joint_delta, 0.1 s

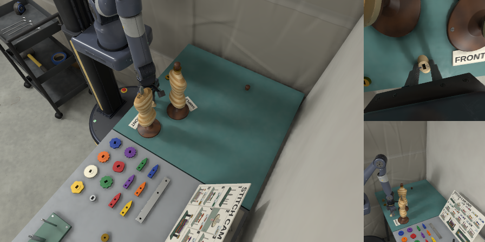R joints 25 52 115 1 12 148, 345 -130 12, 0 0 -100, 11 -99 0, 28. Torso joints 590. Base. Camera 837 -653 986, -28 45 -85, 85 53 1

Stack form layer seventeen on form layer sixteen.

R504478508499515498495 B500500500
